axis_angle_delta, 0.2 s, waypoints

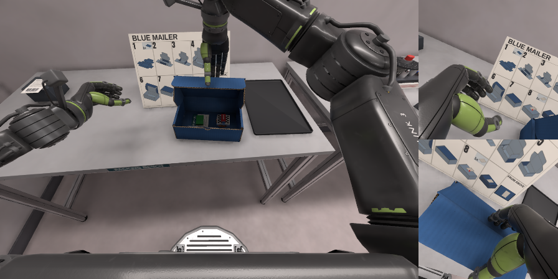R 538 3 1052, -43 3 -90, 90 -5 -43, 96, tips 14 -8 124, 21 103 125, 4 103 126, -12 102 122, -28 102 104. L 505 278 1016, 63 -60 -50, -74 -65 -15, 42, tips 15 -18 124, 21 -75 126, 4 -76 125, -13 -76 121, -27 -78 109. Base. Head 0 52. Camera 97 2 1312, 61 0 -79, 0 -100 0

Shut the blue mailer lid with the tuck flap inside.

right position: -0.4 0.0 -0.6; rotation: -0.71 0.71 0.00 0.1; gripper: 9.5; thumb: 0.0 0.0 0.0; index: 0.0 -0.1 0.1; middle: 0.0 0.0 0.0; ring: 0.0 0.0 0.0; little: 0.0 0.0 0.1
left position: 0.0 0.0 0.0; thumb: 0.0 0.0 0.0; index: 0.0 -0.1 -0.1; middle: 0.0 -0.1 0.0; ring: 0.0 0.0 0.0; little: 0.0 0.0 0.0
base: 0.0 0.0 0.0
